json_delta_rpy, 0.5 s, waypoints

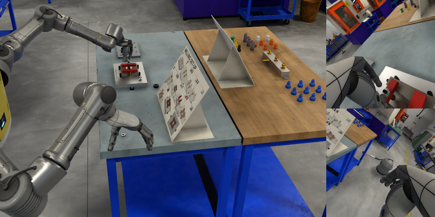R 581 -299 261, 0 0 -100, 100 0 0, 104, tips 9 -10 133, 25 112 135, 7 113 135, -11 113 131. L 648 682 94, 1 1 -100, -49 -87 -2, 9, tips 17 -33 122, 18 -68 124, 7 -48 69, -11 -46 62. Base. Camera 530 -1290 1035, 13 83 -54, 99 -16 0

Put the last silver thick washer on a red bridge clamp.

{"right": {"position": {"x": -0.4, "y": -0.7, "z": 0.1}, "rotation": {"roll": 0.1, "pitch": 0.0, "yaw": 0.0}}, "left": {"position": {"x": -23.4, "y": -190.8, "z": 18.9}, "rotation": {"roll": -0.3, "pitch": 0.1, "yaw": -8.4}, "grip": 0.16, "thumb": {"thumb_x": -0.8, "thumb_y": 5.5, "thumb_z": 0.0}, "index": {"index_x": -0.6, "index_y": -5.4, "index_z": 0.0}, "middle": {"middle_x": 0.0, "middle_y": 1.2, "middle_z": 9.8}, "ring": {"ring_x": 0.1, "ring_y": 2.6, "ring_z": 9.6}}, "base": {"forward": 0.0, "left": -0.1, "turn_left": 0.0}}
